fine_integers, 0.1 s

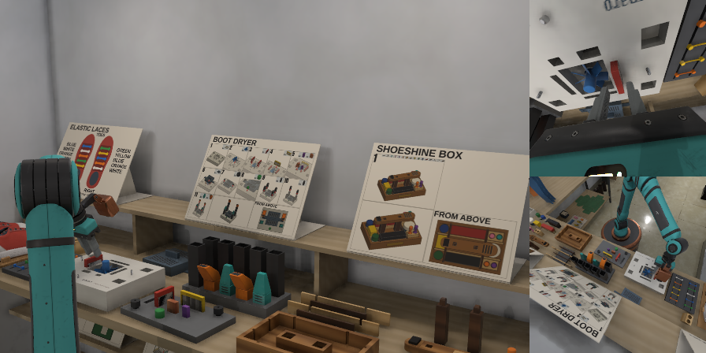R 744 335 885, 40 -14 -91, 33 95 0, 31. Camera -790 -626 1461, 95 25 -19, 26 -97 0
74367,33500,88517,4472,26746,-1028,3070

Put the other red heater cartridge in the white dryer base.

72761,29501,90407,4587,26726,-1056,2768
